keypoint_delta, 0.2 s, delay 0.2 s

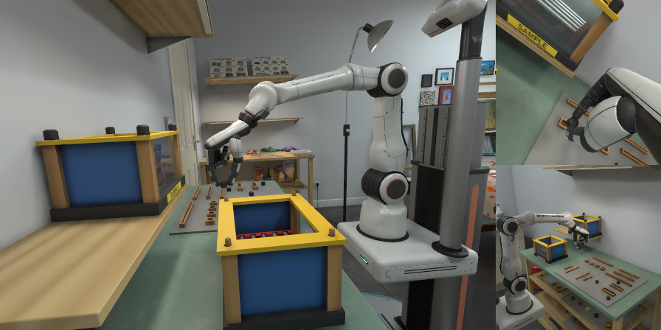R -86 182 759, -4 100 0, -100 -4 -7, 6, tips 22 47 177, 23 84 178, 9 64 89, -15 61 80, -31 59 72. Base. Camera 342, -1 18 98, 100 5 0

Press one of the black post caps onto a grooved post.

R514465439495500502506500502t502514496i502487496m500500501r500500500l501500500 B500500500
